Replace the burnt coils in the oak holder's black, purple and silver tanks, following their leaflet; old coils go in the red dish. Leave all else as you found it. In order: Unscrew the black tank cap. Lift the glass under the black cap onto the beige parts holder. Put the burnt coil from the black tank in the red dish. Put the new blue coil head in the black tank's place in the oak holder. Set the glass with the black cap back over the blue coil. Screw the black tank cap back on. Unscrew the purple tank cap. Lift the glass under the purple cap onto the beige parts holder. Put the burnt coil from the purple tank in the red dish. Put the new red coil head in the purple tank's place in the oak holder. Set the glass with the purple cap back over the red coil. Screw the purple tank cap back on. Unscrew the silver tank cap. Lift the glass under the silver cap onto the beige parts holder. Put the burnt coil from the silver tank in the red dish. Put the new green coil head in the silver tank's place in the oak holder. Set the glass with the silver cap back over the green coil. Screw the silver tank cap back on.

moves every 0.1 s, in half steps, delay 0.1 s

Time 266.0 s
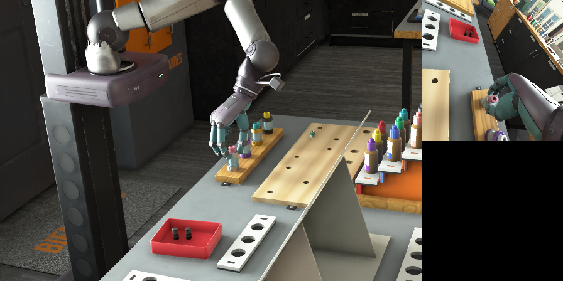C523 R501668634504600500416503445021t515530624i524564625m506566625r490543556l478541551e505587731

R496500498497356501500
R494502499496368500500
R494502499496382500500
R496500498496412500500
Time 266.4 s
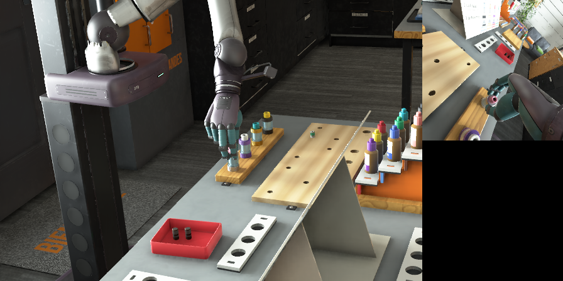C523 R500668634503600502478503402021t514529624i524563625m506565624r490543556l478541551e497567733

R498498499496446500500
hold
hold
hold
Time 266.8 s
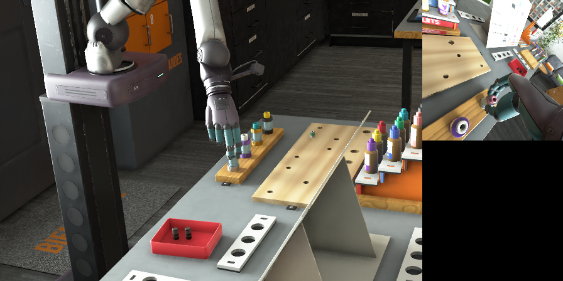C523 R500668634502600501509501400021t515528624i524563625m507565625r490543556l478541551e484550718

R497500497501500498500t502521493
hold
hold
hold
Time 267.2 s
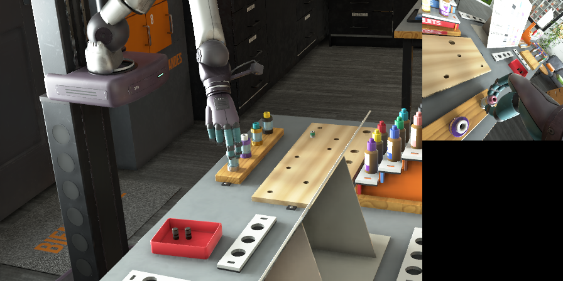C523 R500668634502600501510501400021t515528624i524563625m507565625r490543556l478541551e483549717

R496500498500510500500t501514496i499496499m500495498
R496500500500524500500t500503500i500499500m500499500
R496502500502556501500t500499500i500502500m500502500e578598600
R496502500502586501500t500497500i500504500m500504500
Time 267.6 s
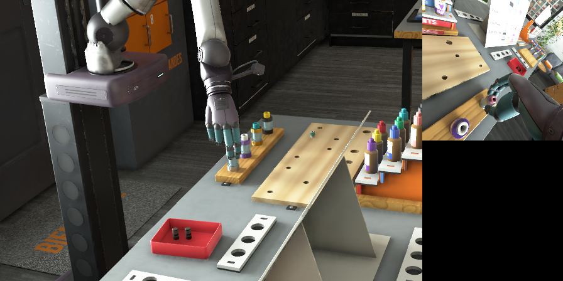C523 R500668634502600501503501400023t514527625i524564625m507565625r490543556l478541551e485551719

R500500500500614500500t500493500i500506500m500507500r500500501l500500501
R502494501497630501500t501490499i500509500m500508500r500498504l500500503
R504494502497640501500t501493499i500507500r500499503l500499503
R499496502497644501500t500498500r500498506l501498505
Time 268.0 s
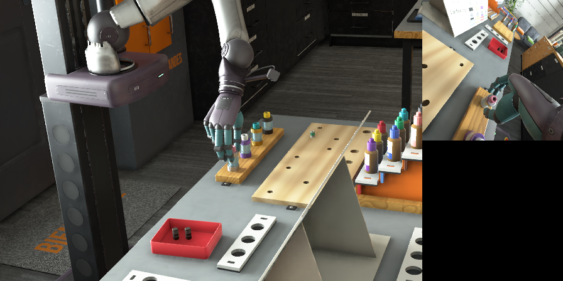C523 R500668634503600501447502415040t515519624i524573625m507573625r490541559l478541553e500575737

R497498501499644502500r500499505l500499503
R497498501499644502500r500500504l500500503
R497498501501646503500r500500502l500500502
R496498498502646501500r500500502
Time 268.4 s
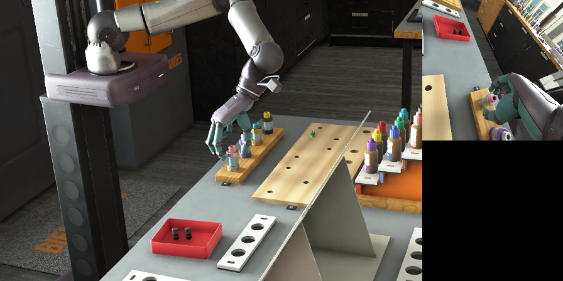C523 R501668634503600497403502477042t515518625i524575625m507575625r490541564l478540557e507594731

R496500498502646501500
R496500500503644499500l501500501
R496498500503644499500e466464360
R496496500503646499500l500499501e450430362
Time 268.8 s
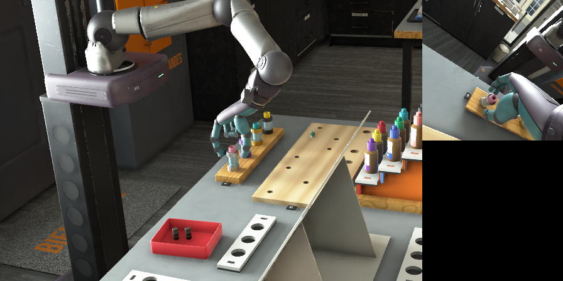C523 R501668634500600496415502553042t515518625i524575625m507575625r490540566l479540559e507598710

R496494498503646499500e437408371
R498494499503646499500
R501494498503644499500
R500496500503644499500l501500500
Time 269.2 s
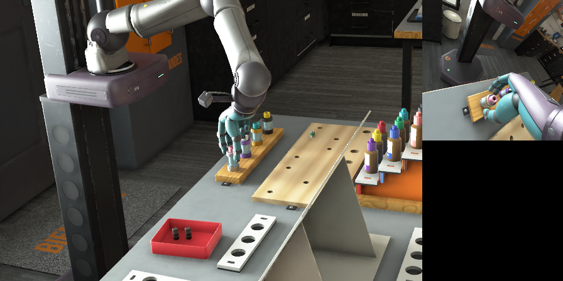C523 R500668633497600497477502597042t515518625i524575625m507575625r490540566l478539560e499586691

R500496500503614499500
R498496499501572498500
hold
hold
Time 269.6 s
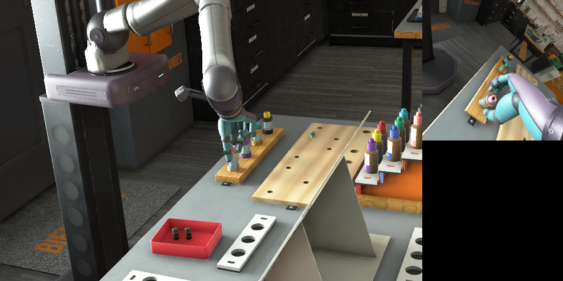C523 R500668633497600500534501594042t515518625i524575625m507575625r490540566l479539560e495581686

hold
hold
R497498501500498500500t500509500i500493501m500493501
R497498501500494500500t500513500i500489501m500489501
R497496501500490500500t500508500i500491500m500492500
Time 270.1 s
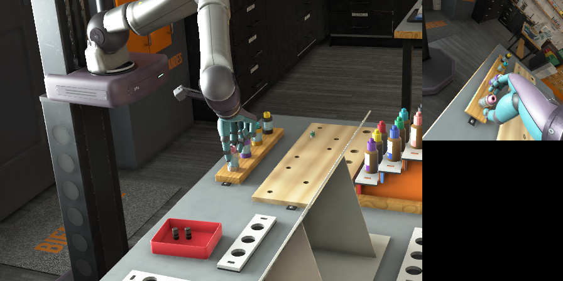C523 R500668633497600500536501593038t515520625i524573625m507573625r490540566l479539560e494580686

R497498501500486500500t501507499i499496499m500496499l500500499
R499498502500470500500t501513496i499496498m499495497r500500497l500500498
R498498504500448500500t502520493i498492497m499492496l501500497e503508499
R498498504500418500500t501520493i499491497m500491496r500500497e501502498
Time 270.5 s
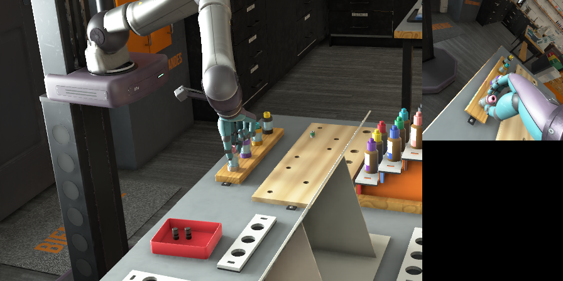C523 R500667633497600499529502596023t515528624i524566625m506566625r490540565l479539559e494581686

R498498504500392500500t501520494i499490498m500491497r500500497l501501497
R498496504500374500500t501521493r500500497
R498498504502366501500r500500497l500500498
R499498502502364501500i498492497r500500497l500500498
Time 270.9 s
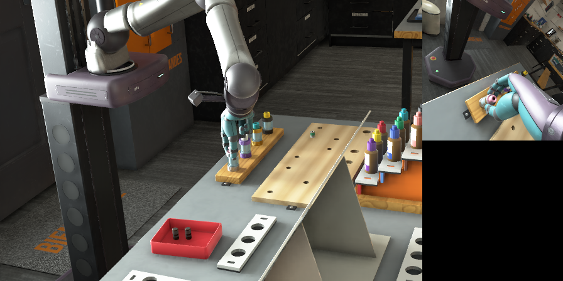C523 R500668633498600498479502598021t515529624i524564625m506565625r490540561l479540555e496581687

R499498502501364503500e533508583
R499498502499362502500e536508606
R497498501499362502500r500501498l500501498e542528637
R497498501499362502500e542546652
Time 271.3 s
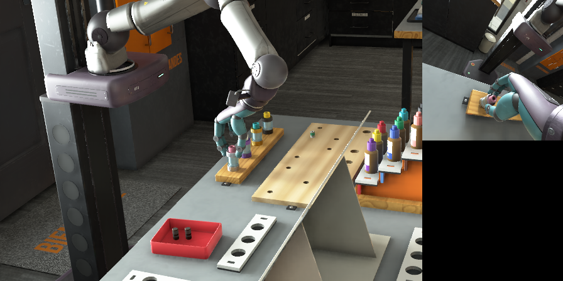C523 R501668633500600497419502559021t515529624i523565625m506565625r490540558l479540553e500583699

R497498501499362502500e530544658
R497498501499362502500t500520494r499501499l500501499e515532653
R497496501499362502500
R497498501499362502500e488488621
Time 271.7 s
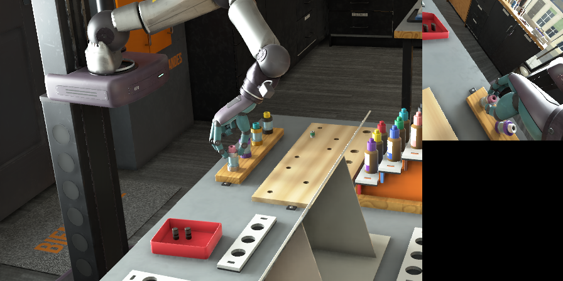C523 R501668634502600498401502488021t515529624i523565625m506565625r490541556l478541551e506588722

R498498499497362501500r500502500
R496498498497362501500
R496498498498364499500
R495500498498372499500
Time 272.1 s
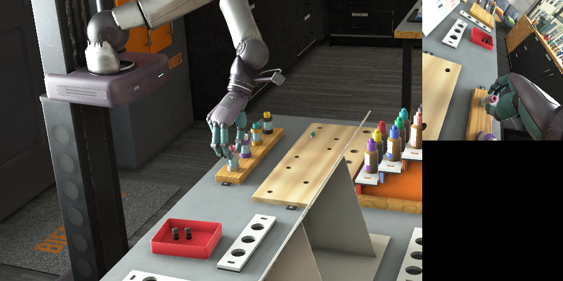C523 R500668634503600501443502418021t514530624i523565625m506565625r490543556l478542551e501576737

R495500498498380499500
R496498498496404500500
R498496499496438498500
hold
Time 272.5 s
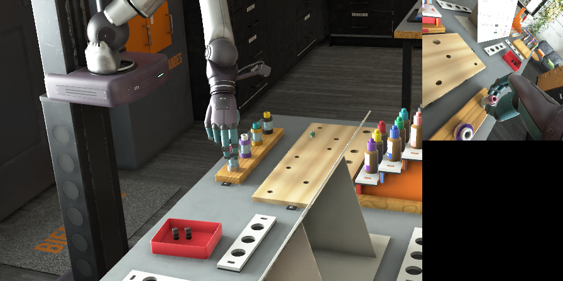C523 R500668634502600503496503400021t515529624i523565625m506564624r490543556l478542551e489555724

hold
hold
hold
R498498499500510500500t500516495i500494499m500494498
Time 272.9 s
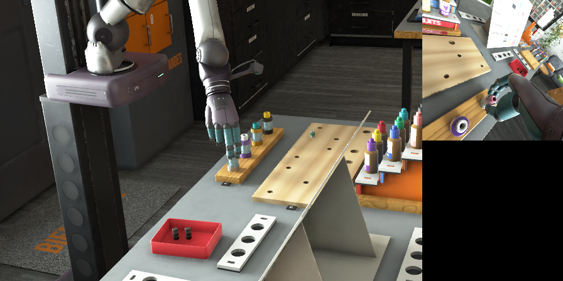C523 R500667634502600502510501400021t514529624i523565625m506565625r490543556l478542551e483549717

R498500499500524500500t500505499i500498500m500498500
R496500500500556500500t500499500i500501500m500501500e579596603
R496500500500586500500t500497500i499503500m500503500
R497498501500614500500t501496500i499505500m500505500
